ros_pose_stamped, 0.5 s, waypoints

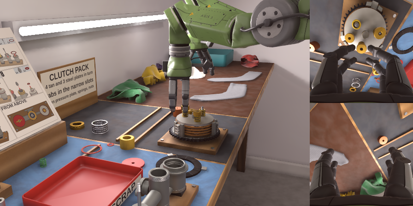R 415 -337 141, 0 0 -100, 63 78 0, 126, tips 18 -74 147, 18 74 146, -18 74 146, -18 -74 147. L 418 -59 103, 0 -1 -100, -14 99 0, 28, tips 18 22 146, 18 -22 146, -18 -19 146, -18 20 146. Base. Camera 247 833 391, 25 -92 -29, -96 -26 -1
right_pose: {position: {x: 0.4155, y: -0.3365, z: 0.1409}, orientation: {x: 0.333, y: 0.943, z: 0.001, w: 0.000}}
right_gripper: {position: 0.1261}
right_thumb: {thumb_x: 0.0180, thumb_y: -0.0745, thumb_z: 0.1469}
right_index: {index_x: 0.0184, index_y: 0.0742, index_z: 0.1463}
right_middle: {middle_x: -0.0184, middle_y: 0.0738, middle_z: 0.1464}
right_ring: {ring_x: -0.0184, ring_y: -0.0740, ring_z: 0.1467}
left_pose: {position: {x: 0.4182, y: -0.0589, z: 0.1027}, orientation: {x: 0.071, y: -0.997, z: 0.002, w: 0.002}}
left_gripper: {position: 0.0283}
left_thumb: {thumb_x: 0.0180, thumb_y: 0.0221, thumb_z: 0.1465}
left_index: {index_x: 0.0184, index_y: -0.0222, index_z: 0.1465}
left_middle: {middle_x: -0.0184, middle_y: -0.0192, middle_z: 0.1461}
left_ring: {ring_x: -0.0184, ring_y: 0.0196, ring_z: 0.1460}
base: {forward: 0.0000, left: 0.0000, turn_left: 0.000}

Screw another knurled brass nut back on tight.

right_pose: {position: {x: 0.4154, y: -0.3366, z: 0.1410}, orientation: {x: 0.333, y: 0.943, z: 0.000, w: 0.001}}
right_thumb: {thumb_x: 0.0180, thumb_y: -0.0744, thumb_z: 0.1469}
right_index: {index_x: 0.0184, index_y: 0.0741, index_z: 0.1464}
right_middle: {middle_x: -0.0184, middle_y: 0.0731, middle_z: 0.1470}
right_ring: {ring_x: -0.0184, ring_y: -0.0738, ring_z: 0.1469}
left_pose: {position: {x: 0.4064, y: -0.0444, z: 0.1026}, orientation: {x: 0.589, y: -0.808, z: 0.002, w: 0.001}}
left_gripper: {position: 0.0075}
left_thumb: {thumb_x: 0.0181, thumb_y: 0.0171, thumb_z: 0.1465}
left_index: {index_x: 0.0184, index_y: -0.0172, index_z: 0.1464}
left_middle: {middle_x: -0.0184, middle_y: -0.0156, middle_z: 0.1465}
left_ring: {ring_x: -0.0184, ring_y: 0.0159, ring_z: 0.1465}
base: {forward: 0.0001, left: 0.0000, turn_left: 0.000}
